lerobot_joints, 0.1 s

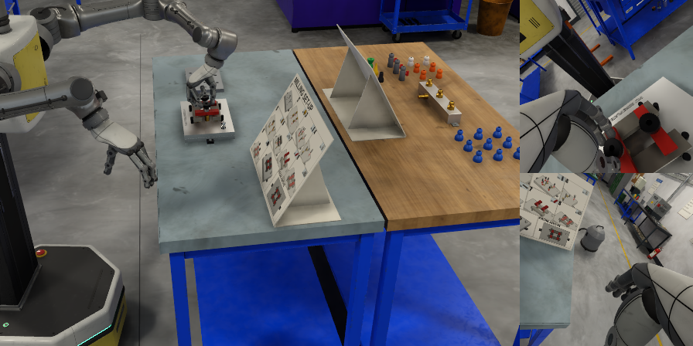R joints 20 106 -11 116 -100 67 -126, 502 -449 212, 0 1 -100, 94 -34 0, 104, tips 9 -10 133, 25 112 135, 6 113 135, -11 113 131. L joints 86 48 -78 89 119 -95 -114, 624 180 100, 19 3 -98, 97 15 19, 24, tips 15 -28 134, 26 -69 135, 6 -67 134, -11 -47 60. Torso joints 695. Base. Camera 843 -1718 1035, -1 84 -54, 100 2 0
{"right_j1.pos": 20.1, "right_j2.pos": 106.1, "right_j3.pos": -10.8, "right_j4.pos": 116.1, "right_j5.pos": -100.5, "right_j6.pos": 66.8, "right_j7.pos": -126.1, "right_grip.pos": 100, "right_thumb_x.pos": 8.8, "right_thumb_y.pos": -9.9, "right_thumb_z.pos": 133.1, "right_index_x.pos": 24.9, "right_index_y.pos": 112.3, "right_index_z.pos": 134.9, "right_middle_x.pos": 6.5, "right_middle_y.pos": 112.7, "right_middle_z.pos": 135.3, "right_ring_x.pos": -11.4, "right_ring_y.pos": 113.1, "right_ring_z.pos": 131.3, "left_j1.pos": 85.9, "left_j2.pos": 48.4, "left_j3.pos": -78.4, "left_j4.pos": 88.9, "left_j5.pos": 119.2, "left_j6.pos": -95.1, "left_j7.pos": -113.8, "left_grip.pos": 23, "left_thumb_x.pos": 14.8, "left_thumb_y.pos": -27.9, "left_thumb_z.pos": 134.5, "left_index_x.pos": 25.9, "left_index_y.pos": -68.9, "left_index_z.pos": 134.9, "left_middle_x.pos": 6.0, "left_middle_y.pos": -67.1, "left_middle_z.pos": 134.0, "left_ring_x.pos": -10.8, "left_ring_y.pos": -46.6, "left_ring_z.pos": 60.5, "t1.pos": 694.6, "forward.pos": 0.0, "left.pos": 0.0, "turn_left.pos": 0.0}

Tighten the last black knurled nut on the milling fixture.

{"right_j1.pos": 20.2, "right_j2.pos": 106.0, "right_j3.pos": -10.8, "right_j4.pos": 116.1, "right_j5.pos": -100.5, "right_j6.pos": 66.9, "right_j7.pos": -126.1, "right_grip.pos": 100, "right_thumb_x.pos": 8.8, "right_thumb_y.pos": -9.9, "right_thumb_z.pos": 133.1, "right_index_x.pos": 24.9, "right_index_y.pos": 112.2, "right_index_z.pos": 134.9, "right_middle_x.pos": 6.5, "right_middle_y.pos": 112.7, "right_middle_z.pos": 135.4, "right_ring_x.pos": -11.4, "right_ring_y.pos": 113.0, "right_ring_z.pos": 131.4, "left_j1.pos": 86.1, "left_j2.pos": 52.7, "left_j3.pos": -79.5, "left_j4.pos": 90.6, "left_j5.pos": 122.8, "left_j6.pos": -82.9, "left_j7.pos": -89.2, "left_grip.pos": 25, "left_thumb_x.pos": 14.9, "left_thumb_y.pos": -26.8, "left_thumb_z.pos": 134.0, "left_index_x.pos": 25.9, "left_index_y.pos": -71.9, "left_index_z.pos": 134.9, "left_middle_x.pos": 6.0, "left_middle_y.pos": -69.6, "left_middle_z.pos": 134.0, "left_ring_x.pos": -10.8, "left_ring_y.pos": -46.6, "left_ring_z.pos": 60.5, "t1.pos": 694.7, "forward.pos": 0.1, "left.pos": 0.0, "turn_left.pos": 0.0}
